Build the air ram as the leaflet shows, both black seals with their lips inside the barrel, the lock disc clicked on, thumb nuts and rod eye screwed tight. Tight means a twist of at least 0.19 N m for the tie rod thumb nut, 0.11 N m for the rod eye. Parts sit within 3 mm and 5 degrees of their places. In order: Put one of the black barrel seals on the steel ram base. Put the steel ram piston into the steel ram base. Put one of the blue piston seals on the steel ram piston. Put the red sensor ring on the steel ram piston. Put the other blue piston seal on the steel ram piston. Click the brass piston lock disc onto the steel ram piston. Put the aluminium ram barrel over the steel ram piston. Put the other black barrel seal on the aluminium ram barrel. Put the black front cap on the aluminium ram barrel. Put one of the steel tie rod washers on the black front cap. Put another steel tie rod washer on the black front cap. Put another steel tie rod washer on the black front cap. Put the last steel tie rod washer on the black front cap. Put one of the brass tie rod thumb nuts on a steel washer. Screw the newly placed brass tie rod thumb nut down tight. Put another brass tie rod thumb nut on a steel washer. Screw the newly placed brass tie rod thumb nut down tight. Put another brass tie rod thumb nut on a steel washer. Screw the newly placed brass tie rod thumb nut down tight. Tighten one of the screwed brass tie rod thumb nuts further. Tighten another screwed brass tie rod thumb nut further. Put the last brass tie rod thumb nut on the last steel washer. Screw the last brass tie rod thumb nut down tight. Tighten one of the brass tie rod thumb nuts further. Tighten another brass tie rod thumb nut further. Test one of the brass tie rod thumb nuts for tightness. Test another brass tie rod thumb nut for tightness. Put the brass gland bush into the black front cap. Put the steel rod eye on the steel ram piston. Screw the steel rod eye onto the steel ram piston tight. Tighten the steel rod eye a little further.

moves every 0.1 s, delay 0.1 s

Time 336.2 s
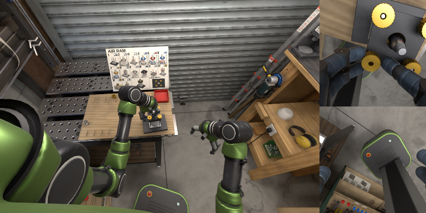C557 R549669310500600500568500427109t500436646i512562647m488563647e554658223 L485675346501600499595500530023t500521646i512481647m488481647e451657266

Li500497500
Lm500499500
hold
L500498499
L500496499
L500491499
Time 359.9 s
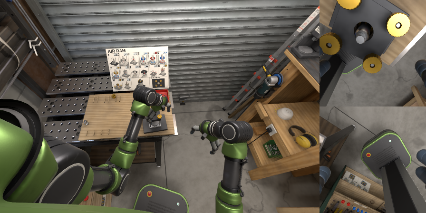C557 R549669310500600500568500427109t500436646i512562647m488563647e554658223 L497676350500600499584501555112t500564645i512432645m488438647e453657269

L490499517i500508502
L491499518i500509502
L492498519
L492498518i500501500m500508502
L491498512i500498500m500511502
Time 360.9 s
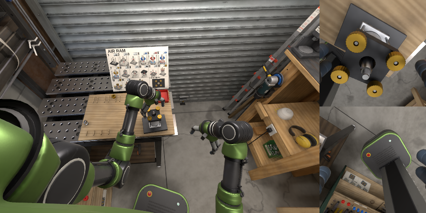C557 R549669309500600500568500427109t500436646i512562647m488563647e554658223 L489673356500600500584500554109t500564645i512438647m488439647e453656272

L505482489
L504486493m500499500
L503491495
L501495497
hold
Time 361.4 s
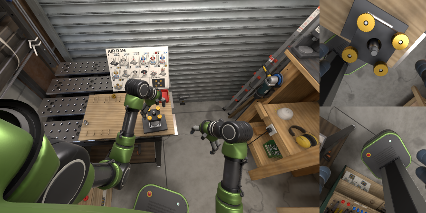C557 R549669309500600500568500427109t500436646i512562647m488563647e554658223 L491668352500600499584500554109t500564645i512437647m488437647e453656273

hold
hold
hold
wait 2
L500499500
hold
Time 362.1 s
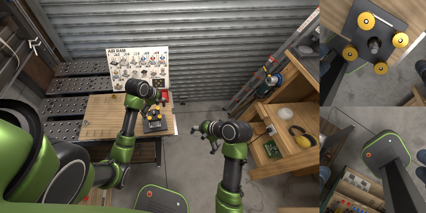C557 R549669309500600500568500427109t500436646i512562647m488563647e554658223 L491667352500600499584501554110t500564645i512437647m488437647e454656273

hold
hold
R493495505500497500500t500504500i500497499m500496500 L491495501500498500500
R486491512500493500500t500512500i500490499m500488500 L481491503500496500500
R474490523500487500500i500489500m500488500 L463489508500493500500
R466491531500482500500t500511500i500488500m500488500 L447491512500490500500
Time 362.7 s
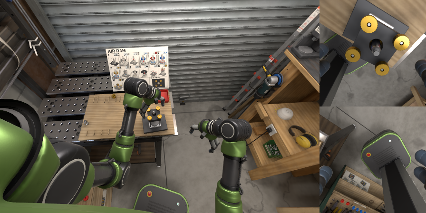C557 R546667312500600500572500430095t500444646i512556646m488555647e554658229 L487665354500600499583500556110t500564645i512437647m488437647e453656274

R461494535500479500500t500511500i500488500m500488500 L432494515500486500500
R461495535500477500500t500512500i500488500m500488500 L423496517500483500500
R463497533500477500500t500512500i500488500m500488500 L418498517500480501500
R465498532500476501500t500512500i500488500m500488500 L418500517500480501500
R467499531501476501500t500512500i500488500m500488500 L420503516500480501500
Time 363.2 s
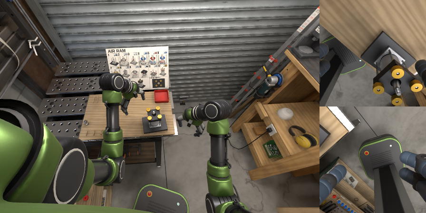C557 R532665325501600500588499453063t500459646i512540647m488539647e553655244 L461664360501600499570500572110t500564645i512437647m488437647e448656276

R468499530501476501500t500512500i500488500m500488500 L423505516500482501500
R468500529501477501500t500503499i500498499m500498499 L432508514500485501500
R468500530500477501500t500512497i500491498m500491498 L444509512501488501500
R468501530500477500500t500502500i500498500m500498500 L461510508501492501500
R467502531500476500500t500510498i500492499m500492499 L476510504501495501500
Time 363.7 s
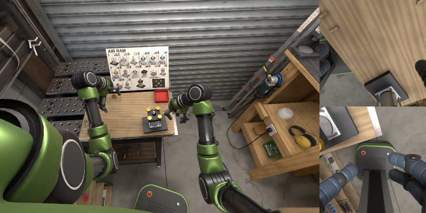C557 R518665339500600500599500487036t500473645i512527646m488526646e548650261 L429666367501600499550500587110t500564645i512437647m488437647e441654281

R466503531501476501500t500499501i500499501m500499501 L488507501
R465504532501477501500t500506498i500496499m500496499 L496503499500499501500
R464506533501479501500t500497501i500501501m500501501
R465508532500481500500
R473510525500485500500 L501499499
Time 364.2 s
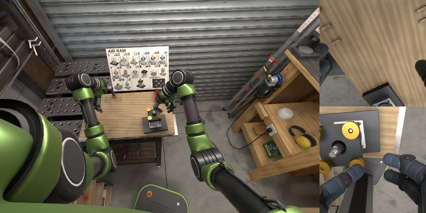C557 R503667354500600500598500522024t500480644i512521646m488521646e540639278 L423669368500600499546500589110t500564645i512437647m488437647e440654281

R482510516501490501500
R492507507501495501500
hold
hold
hold
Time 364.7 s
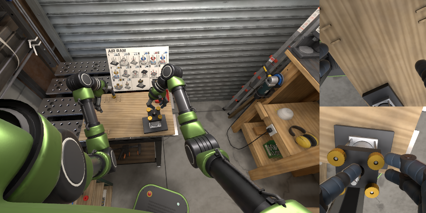C557 R495671361500600500593501536029t500477645i512523647m488522647e536631286 L423669368500600499546501589110t500564645i512437647m488437647e440654281

hold
hold
R501505499
R503510499
R503514499
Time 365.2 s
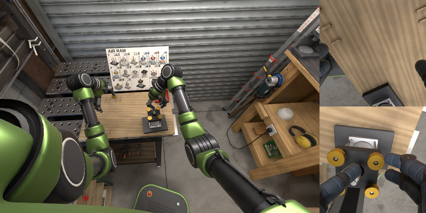C557 R495672361499600500593501536029t500477645i512523647m488522647e536632286 L423669368500600499546501589110t500564645i512437647m488437647e440654281

R503513499
hold
R501504498
R500500498501500499500
hold
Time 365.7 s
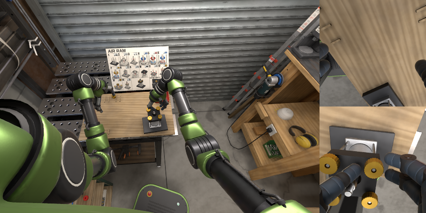C557 R496676362499600500593501536029t500477645i512523647m488522647e536632285 L423669368500600499546501589110t500564645i512437647m488437647e440654281

hold
R501499499
R501499499500501501500t500504500i500495500m500495500
hold
R501499498500502501500t500504500i500495500m500495500
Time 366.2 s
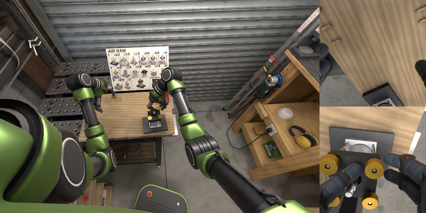C557 R496676362500600500594500535025t500478645i512521647m488520647e536632285 L423669369500600499546501589110t500564645i512437647m488437647e440654281

Rt500504501i500495500m500495500
R501499498500503500500t500504501i500495500m500495500
R501499498500505500500t500501500i500499500m500499500
R501499498500508500500t500509496i500492497m500493497
R501499499500511500500t500519491i500485494m500485494
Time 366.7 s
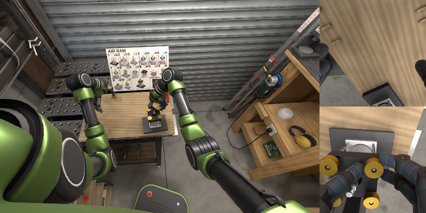C557 R496676361500600500595500531018t500482646i512517647m488516647e537633284 L423669368500600499546501589110t500564645i512437647m488437647e440654281

R501499499500515500500t500525487i500480491m500480491
R501499499500518500500t500523488
R501498498500520500500t500524488i500480491m500480491
R501498499500521500500
R501498499500522500500
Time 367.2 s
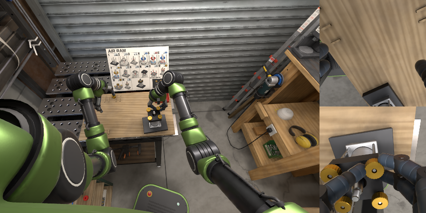C557 R496676362500600500600500507013t500484644i512515646m488514646e538636281 L423669368500600499546501589110t500564645i512437647m488437647e440654281

R501498499501522500500
R501498498501522501500
R501498499501522501500
R501498499500522500500
R501498499500522500500
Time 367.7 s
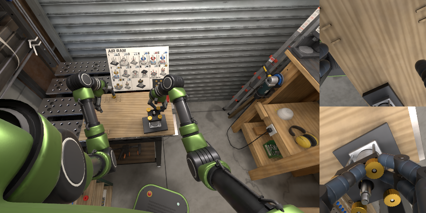C557 R496676362500600500597500474013t500484644i512515646m488514646e538639277 L423669368500600499546501589110t500564645i512437647m488437647e440654281

R501498499500522500500
R501498499501522500500
R501498499501522500500
R501498498501522500500
R502498499500521500500
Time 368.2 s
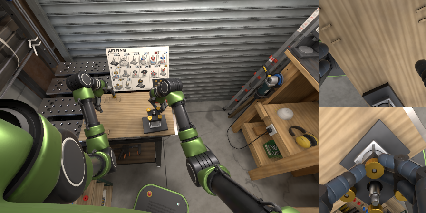C557 R496676362500600500583500444013t500484644i512515646m488514646e538642273 L423669369500600499546501589110t500564645i512437647m488437647e440654281

R502498499500521500500
R502498499501519500500
R501498498501516500500
R501498498501510500500
hold
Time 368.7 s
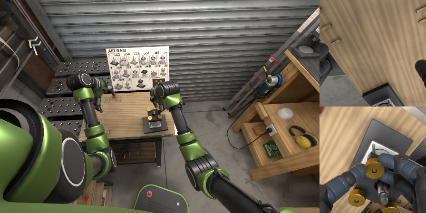C557 R496676362500600500564500423013t500484644i512515646m488514646e537643270 L423669369500600499546501589110t500564645i512437647m488437647e440654281

hold
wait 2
Rt500512495i500490496m500490496
R502498498500496500500t500499500i500499500m500499500
R501498498500482500500t500499500i500501500m500501500
R501499498500467500500t500498500i500503500m500503500
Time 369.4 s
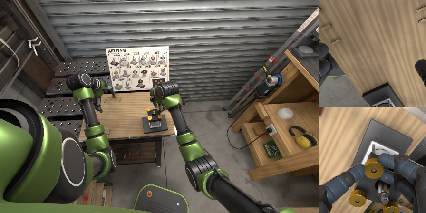C557 R496676362500600500565500424016t500482645i512516646m488515646e537644270 L423669368500600499546501589110t500564645i512437647m488437647e440654281

R501499498500455501500t500498500i500504500m500504500
R501499498500450501500
R500499498500448501500
R500499499500447501500t500500499
R500499499500447500500t500499500i500501500m500502500
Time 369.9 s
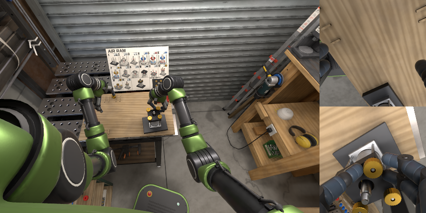C557 R496676362500600500598500481023t500479645i512520647m488519646e538640276 L423669369500600499546501589110t500564645i512437647m488437647e440654281

R500499498500450500500i500501500
R500498498499465501500i500501500m500502500
R501498498499482501500t500499501i500501500
hold
R501499498
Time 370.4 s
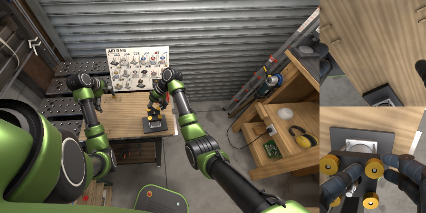C557 R496676361499600500594501535026t500478645i512521647m488521646e537633285 L423669368500600499546501589110t500564645i512437647m488437647e440654281

hold
hold
Rt500505500i500495500m500495500
R501500498501501499500
Rt500506500i500495500m500495500
R501499498500502499500t500506500i500495500m500495500
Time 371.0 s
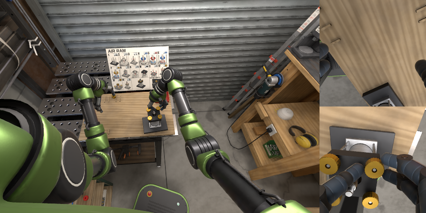C557 R496676361500600500594500535020t500481646i512518647m488518647e537632285 L423669368500600499546501589110t500564645i512437647m488437647e440654281

R501499498500504500500t500500499i500499500m500495500
R501499498500506500500t500506497i500495498m500496498
R501500498500509500500t500516493i500488495m500489495
R501499499500513500500t500525488i500481492m500483492
R501499499500517500500t500526487i500480492m500481492
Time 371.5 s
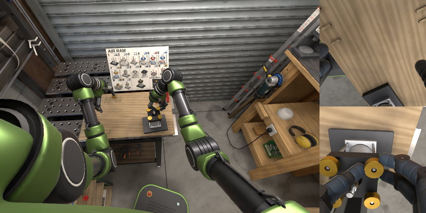C557 R496676361500600500596500528015t500483645i512516647m488515646e537633284 L423669368500600499546501589110t500564645i512437647m488437647e440654281

R501499499500520500500i500480491
R501498499501521500500
R502498499501522501500
R502498499501522501500
R502498499500522500500
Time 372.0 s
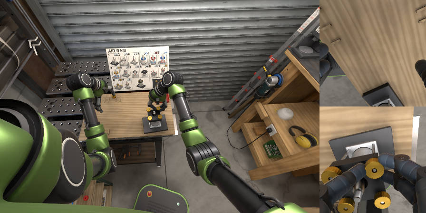C557 R496676361501600500600499501013t500484645i512515646m488514646e538637280 L423669368500600499546501589110t500564645i512437647m488437647e440654281

R501498499500522500500
R501498499500522500500
R502498499501522500500
R502498499501522500500
R502498499501520500500
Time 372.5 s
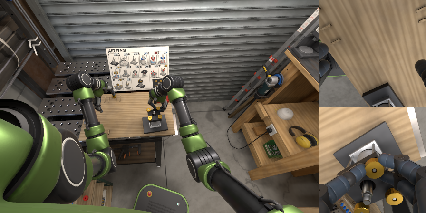C557 R496676362500600500595500469013t500484645i512515646m488515646e538640276 L423669368500600499546501589110t500564645i512437647m488437647e440654281

R502498499500517500500
R502498499500511500500
hold
hold
hold
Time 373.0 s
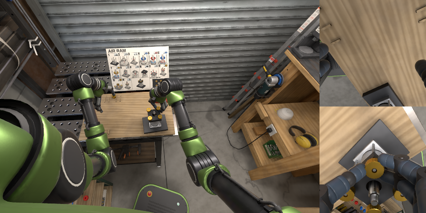C557 R496676362500600499586499449013t500484645i512515646m488515646e538642273 L423669368500600499546501589110t500564645i512437647m488437647e440654281

Rt500519491i500486494m500485494
Rt500507497i500495498m500495498
Rt500499500i500501500m500501500
Rt500498500i500502500m500502500
R501499498t500498500i500503500m500503500
Rt500497500i500504500m500504500
Rt500496500i500505500m500505500
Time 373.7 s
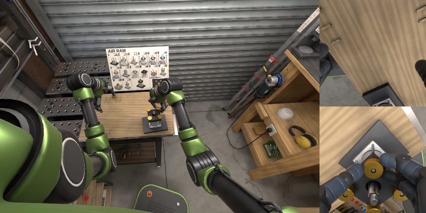C557 R496676362500600500586500449020t500480645i512518646m488518646e538642273 L423669369500600499546501589110t500564645i512437647m488437647e440654281

Rt500496500
hold
Rt500499500
R501498499
R501495499
R501489498
